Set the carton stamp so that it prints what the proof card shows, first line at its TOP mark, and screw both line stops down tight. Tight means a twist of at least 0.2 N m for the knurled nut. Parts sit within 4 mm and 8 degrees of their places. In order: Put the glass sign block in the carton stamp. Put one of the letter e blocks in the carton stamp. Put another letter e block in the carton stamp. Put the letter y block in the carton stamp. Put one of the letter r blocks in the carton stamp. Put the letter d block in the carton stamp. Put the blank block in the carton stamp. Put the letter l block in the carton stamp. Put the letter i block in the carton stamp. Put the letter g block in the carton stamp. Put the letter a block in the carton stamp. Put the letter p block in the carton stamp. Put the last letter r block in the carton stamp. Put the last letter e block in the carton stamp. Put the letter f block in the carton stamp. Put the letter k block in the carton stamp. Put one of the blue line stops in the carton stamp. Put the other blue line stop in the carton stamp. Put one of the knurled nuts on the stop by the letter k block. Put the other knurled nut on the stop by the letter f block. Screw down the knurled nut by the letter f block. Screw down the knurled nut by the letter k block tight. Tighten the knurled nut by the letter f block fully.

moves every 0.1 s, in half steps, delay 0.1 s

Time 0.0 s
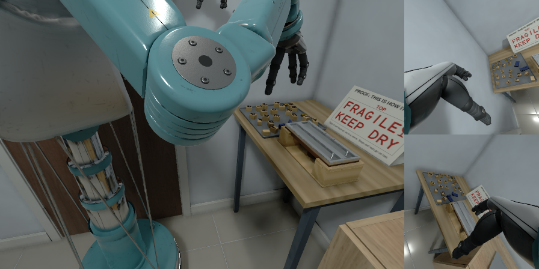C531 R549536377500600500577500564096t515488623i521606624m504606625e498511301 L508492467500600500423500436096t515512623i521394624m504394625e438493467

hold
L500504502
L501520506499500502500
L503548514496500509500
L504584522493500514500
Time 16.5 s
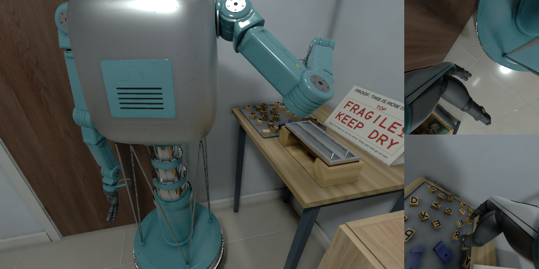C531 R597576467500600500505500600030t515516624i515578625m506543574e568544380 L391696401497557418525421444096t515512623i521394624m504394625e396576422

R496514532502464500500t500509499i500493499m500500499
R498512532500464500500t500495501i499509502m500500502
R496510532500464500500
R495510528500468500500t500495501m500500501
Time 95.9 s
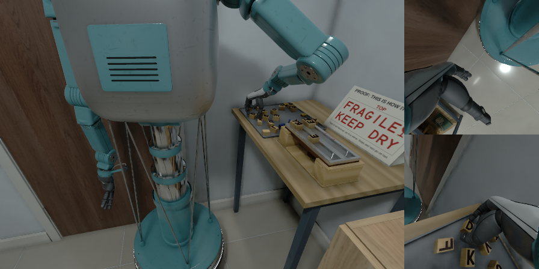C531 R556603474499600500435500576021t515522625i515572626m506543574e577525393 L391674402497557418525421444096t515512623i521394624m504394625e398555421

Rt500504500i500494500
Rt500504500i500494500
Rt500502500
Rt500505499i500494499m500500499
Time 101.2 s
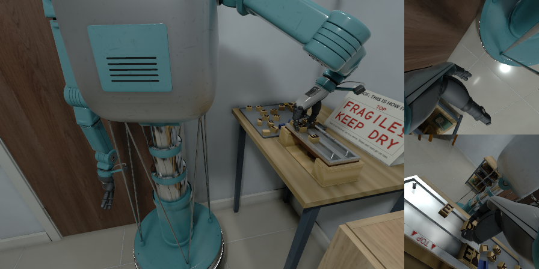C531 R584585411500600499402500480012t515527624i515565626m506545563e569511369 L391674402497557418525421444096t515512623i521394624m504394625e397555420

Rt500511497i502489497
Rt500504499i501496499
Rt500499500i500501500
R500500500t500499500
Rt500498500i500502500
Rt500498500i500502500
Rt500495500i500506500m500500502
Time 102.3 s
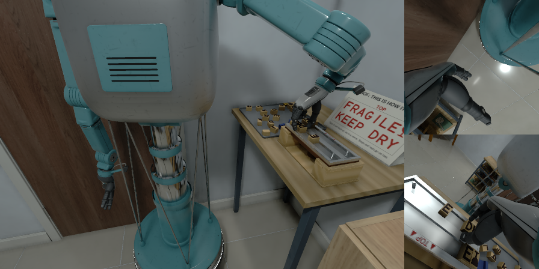C531 R584585411500600499402500480021t515521624i515571626m506543569e568511369 L391674402497557418525421444096t515512623i521394624m504394625e397555420

Rm500501504
Rm500500502
Rm500500502
hold
R500498500
R500492500
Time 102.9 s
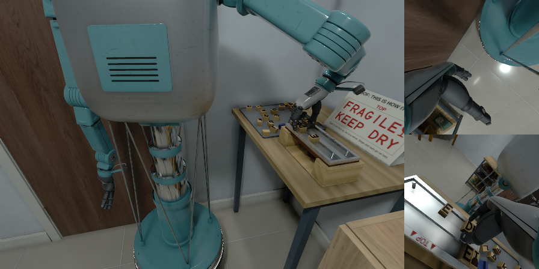C531 R584585411500600499402500480021t515522624i515572626m506543574e568511369 L391674402497557418525421444096t515512623i521394624m504394625e397555420

R501482498
R502474500
R499468502
R493468506500502500500
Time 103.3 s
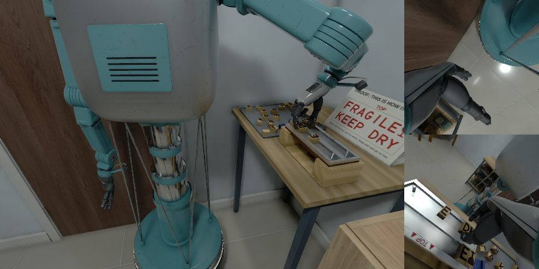C531 R585580411500600499402500480021t515522624i515572626m506543574e568510368 L391674402497557418525421444096t515512623i521394624m504394625e397555420

R488470511500504502500
R490482511
hold
R498500500
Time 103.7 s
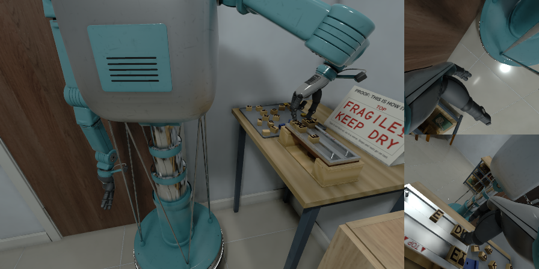C531 R583575412500600499402500482021t515522624i515572626m506543574e568508367 L391674402497557418525421444096t515512623i521394624m504394625e397555420

hold
R495500503t500498500i500502500
R474502527500506500500t500496500i500504500
R451504552500512500500
R442504564500516500500
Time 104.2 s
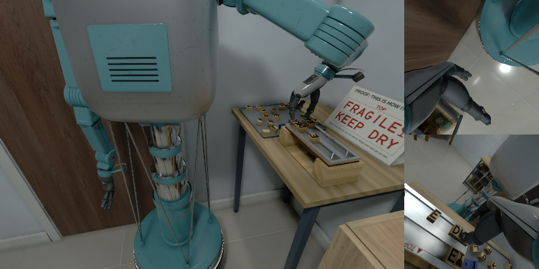C531 R580575415500600499401500483023t515520624i515573626m506543575e568509367 L391674402497557418525421444096t515512623i521394624m504394625e397555420

R440506565500516500500t500499500
R442510564502516500500
R445518560502516500500
R460542543
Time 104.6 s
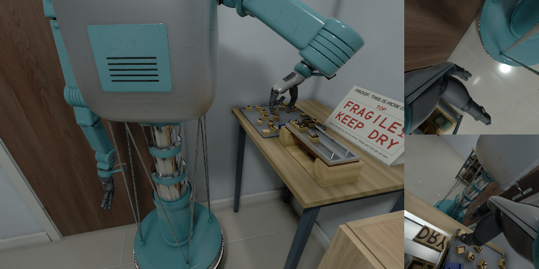C531 R568577428500600499400500494026t515518624i515576626m506543575e567515370 L391674402497557418525421444096t515512623i521394624m504394625e397555420

R479566522500506502500
R492572508
R496566501
R498550500
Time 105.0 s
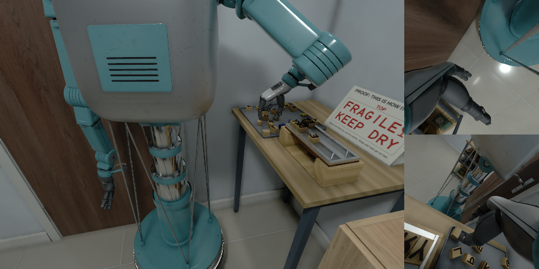C531 R562589434500600499400500500026t515518624i515576626m506543575e566522375 L391674402497557418525421444096t515512623i521394624m504394625e397555420

R500536500
R502518500
R502506500
R500500500
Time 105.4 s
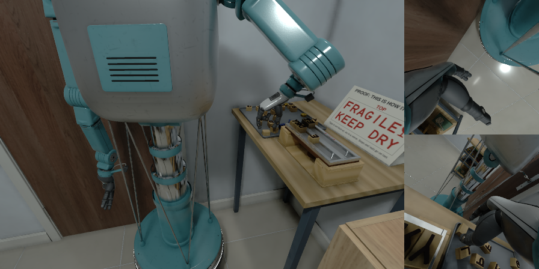C531 R562597435499600499400499500026t515518624i515576626m506543575e566525377 L391674402497557418525421444096t515512623i521394624m504394625e397555420

hold
R500500500
R500506500
R500512500
R500518502
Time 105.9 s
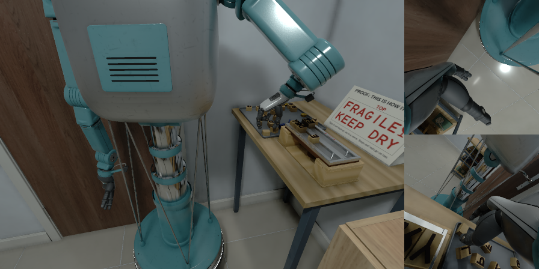C531 R562598434500600500400500500026t515518624i515576626m506543575e565525377 L391674402497557418525421444096t515512623i521394624m504394625e397555420

R500520500
R500518500
R500514500
R500510500
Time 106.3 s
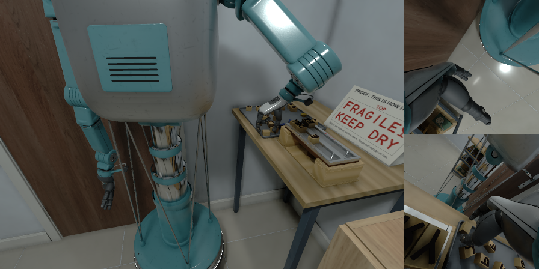C531 R562601435500600500400500500026t515518624i515576626m506543575e565526378 L391674402497557418525421444096t515512623i521394624m504394625e397555420

R500506500
hold
hold
hold
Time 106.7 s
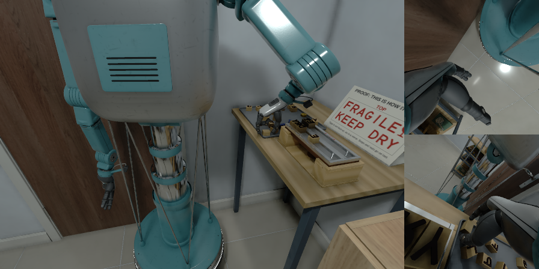C531 R562603435500600500400500500026t515518624i515576626m506543575e565527378 L391674402497557418525421444096t515512623i521394624m504394625e397555420

Rt500505500i500494500
hold
Rt500505500i500494500
Rt500504500i500493500
Rt500504500i500494500
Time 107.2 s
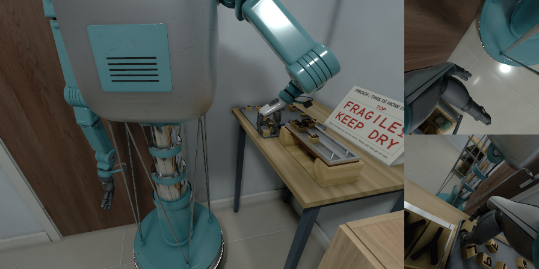C531 R562603435500600500400500500019t515523624i516570626m506543575e565527378 L391674402497557418525421444096t515512623i521394624m504394625e397555420

Rt500504500i500493500
Rt500504500i500493500
Rt500503499i500495498
Rt500508498i501491497m500500498
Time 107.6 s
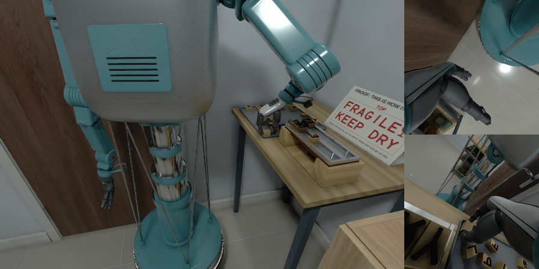C531 R562603435500600500400500500014t515525625i515565627m506543575e565527378 L391674402497557418525421444096t515512623i521394624m504394625e397555420

Rt501513496i502487495m500500497
Rt501514496
Rt501514497i502487496m500500497
Rm500500497
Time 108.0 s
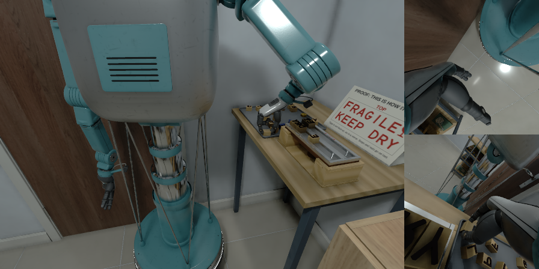C531 R562603435500600500400500500013t515525624i515563625m507543572e565527378 L391674402497557418525421444096t515512623i521394624m504394625e397555420

Rm500500497
Rm500500497
R500488500
R498466500m500500497
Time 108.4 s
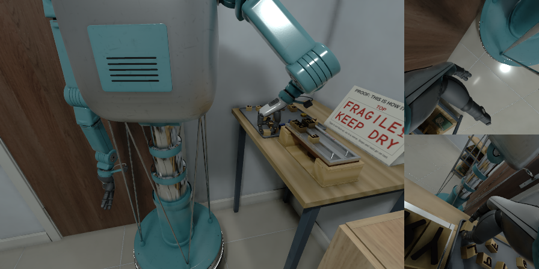C531 R562603435500600500400500500013t515525624i515563625m507544568e565527378 L391674402497557418525421444096t515512623i521394624m504394625e397555420

R498442500
R500422502m500500497
R502410501
R504406499m500501497
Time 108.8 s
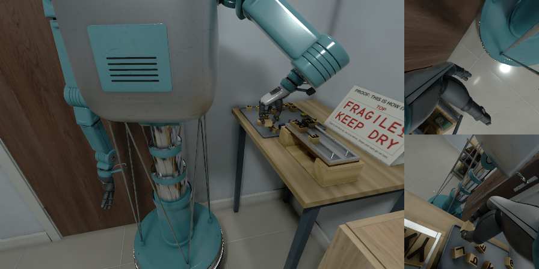C531 R562589435500600500400500500013t515525624i515563625m507544565e566522375 L391674401497557418525421444096t515512623i521394624m504394625e397555420

R514424482500496500500e501472479
R534458454500490500500
R549484434500488500500
R557494425498486500500
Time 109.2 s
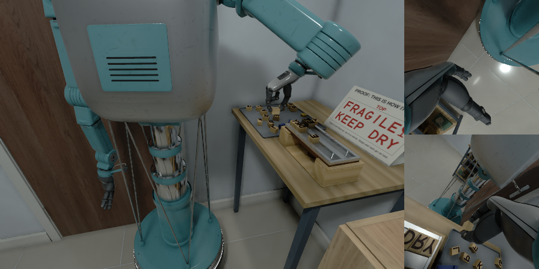C531 R567576429500600500400500496013t515525624i515563625m507545563e567516370 L391674402497557418525421444096t515512623i521394624m504394625e397555421

R559496423498486500500
R557496423500486500500
R552498429500486500500
R546500437498486500500
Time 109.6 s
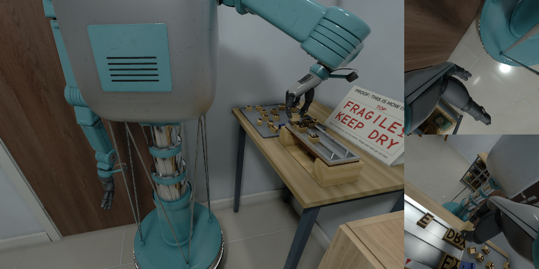C531 R579575412500600500401500486013t515525624i515563625m507545563e565509365 L391674402497557418525421444096t515512623i521394624m504394625e397555421

R536504454498490499500
R524510473500494498500
R512518489500496498500
R504524501
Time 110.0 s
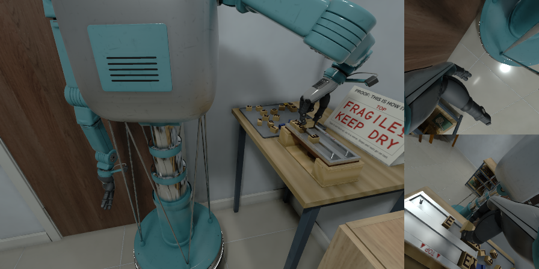C531 R586576404500600500402500479013t515525624i515563625m507545563e566506364 L391674402497557418525421444096t515512623i521394624m504394625e397555421

R500524506
R498522507
R499516504
hold
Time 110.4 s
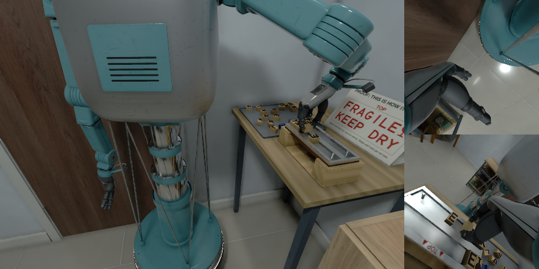C531 R586581405500600500402500479013t515525624i515563625m507545563e566508365 L391674402497557418525421444096t515512623i521394624m504394625e397555421

hold
hold
R498500500500502500500
R496500501500504500500
R496502501
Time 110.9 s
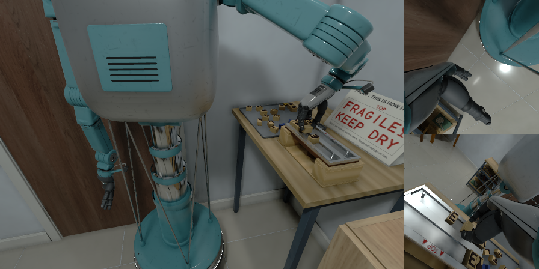C531 R586582405500600500402500479013t515525624i515563625m507545563e566508366 L391674402497557418525421444096t515512623i521394624m504394625e397555421

hold
R498506499
R500508498
R500508500
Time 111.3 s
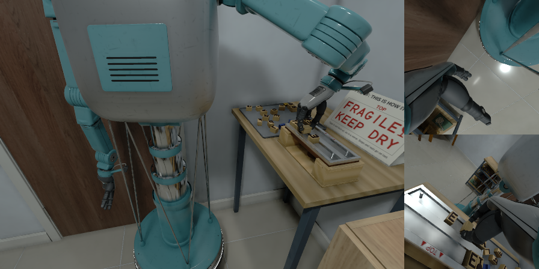C531 R585582405500600500402500480013t515525624i515563625m507545563e566509365 L391674402497557418525421444096t515512623i521394624m504394625e397555421

R500508502
R500508502
hold
R499502502
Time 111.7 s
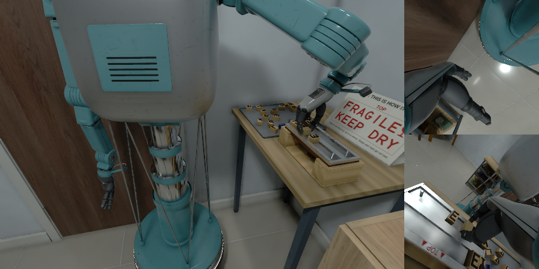C531 R585584405500600500402500480013t515525624i515563625m507545563e566510366 L391674402497557418525421444096t515512623i521394624m504394625e397555421

R499500504
hold
hold
hold
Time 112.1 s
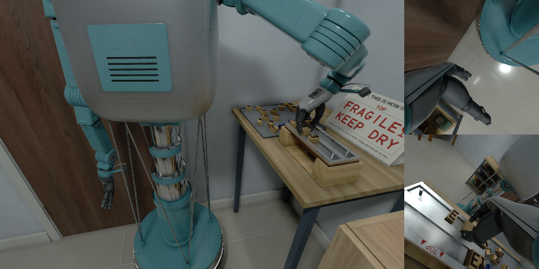C531 R585584406500600500402500480013t515525624i515563625m507545563e566510366 L391674402497557418525421444096t515512623i521394624m504394625e397555421

Rt500507499i501494499
Rt500499500i500499500
Ri500501500
Rt500498500i500501500
Rt500498500i500502500
Rt500498500i500503500
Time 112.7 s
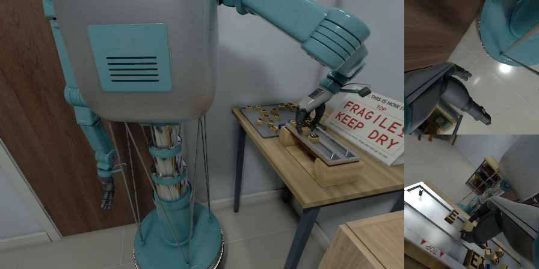C531 R585584406500600500402500480017t515523625i515565626m507545563e566510366 L391674402497557418525421444096t515512623i521394624m504394625e397555421

Rt500493500i500509500m500499504
Rt500495500m500499506
Rt500498500m499500507
Rm499500506
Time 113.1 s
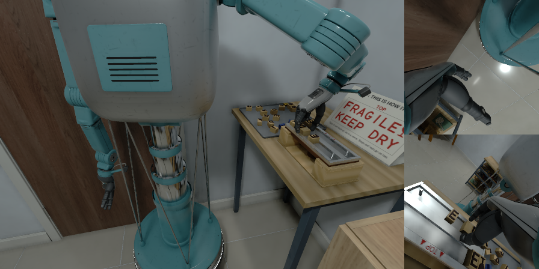C531 R585584406500600500402500480025t515518625i515573626m507543567e566510366 L391674402497557418525421444096t515512623i521394624m504394625e397555421

Rm500500505
Rm500500502
Rm500500502
Rm500500502
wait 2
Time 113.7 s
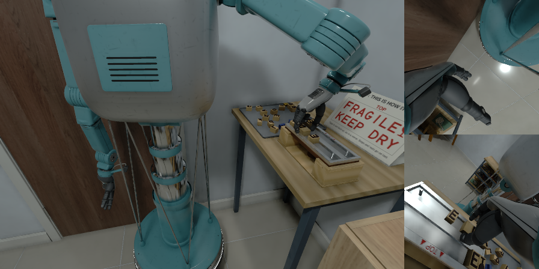C531 R585584406500600500402500480025t515519625i515574626m506543574e566510366 L391674402497557418525421444096t515512623i521394624m504394625e397555421

R500492500
R500482500
R498474500
R498468500500502500500
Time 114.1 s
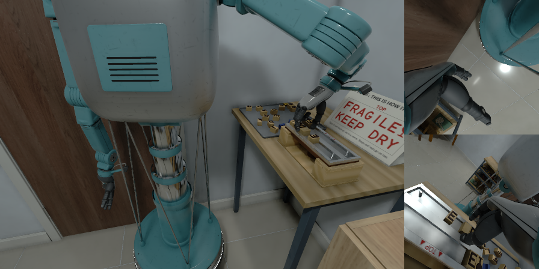C531 R585582406500600500402500480025t515519625i515574626m506543574e566509366 L391674402497557418525421444096t515512623i521394624m504394625e397555421

R497468505500506502500
R495472514500512502500
R490482527500522500500
R487494536500532500500
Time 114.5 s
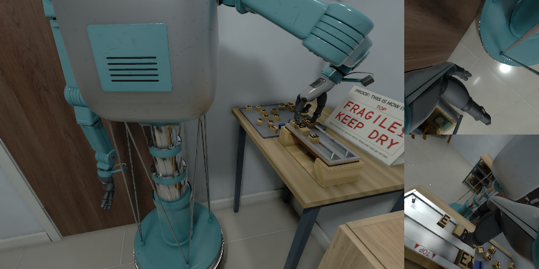C531 R584575408500600500401500487025t515519625i515574626m506543574e566507364 L391674402497557418525421444096t515512623i521394624m504394625e397555421

R484500543500536500500
R485502545500536500500
R484504543500536502500
R486504543500538502500
